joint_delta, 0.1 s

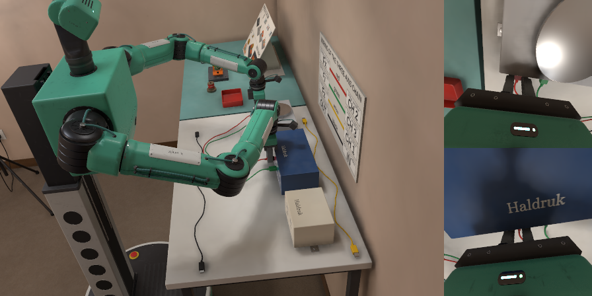R joints 67 2 -82 73 -114 90 -111, 596 93 46, -1 0 -100, 0 -100 0, 16. L joints 65 60 -79 90 78 -79 30, 597 423 48, 0 0 -100, 0 -100 0, 16. Torso joints 680. Base. Camera 472 -1113 983, -3 81 -58, 99 -4 -12

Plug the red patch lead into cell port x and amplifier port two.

R500502499504497499506484 L500501500501500500500484 B500500500
